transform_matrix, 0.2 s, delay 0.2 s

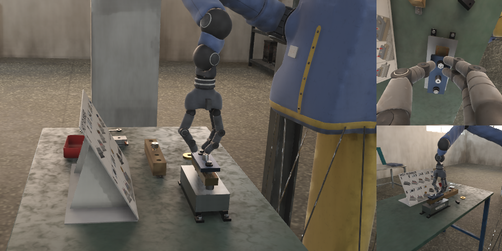R 621 186 156, 0 0 -100, -99 11 0, 16, tips 0 -20 176, 15 19 178, -15 18 178. Base. Camera 1184 1355 604, -39 -88 -29, -92 39 5
matrix: -0.106 -0.994 0.003 0.621 -0.994 0.106 0.005 0.186 -0.005 -0.002 -1.000 0.156; gripper: 0.016; thumb: 0.000 -0.020 0.176; index: 0.015 0.019 0.178; middle: -0.015 0.018 0.178
base: 0.000 0.000 0.000

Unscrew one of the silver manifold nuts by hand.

matrix: -0.799 -0.602 0.004 0.620 -0.602 0.799 0.004 0.184 -0.006 0.001 -1.000 0.156; gripper: 0.017; index: 0.015 0.018 0.178
